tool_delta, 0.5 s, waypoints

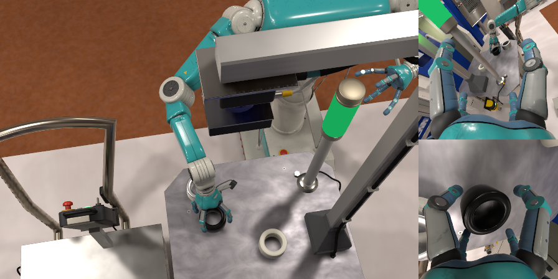R -12 1490 460, 15 92 -36, -43 -27 -86, 107, tips 0 -60 123, 60 0 123, 0 60 123, -60 0 123. L 481 1232 766, -86 18 -49, -51 -17 84, 126, tips 0 73 123, 73 0 123, 0 -73 123, -73 0 123. Camera 1537, -1 90 44, 100 2 0

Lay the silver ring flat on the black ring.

R462459416475504526501t500500500i500500500m500500500r499500500 L500500500500500500500
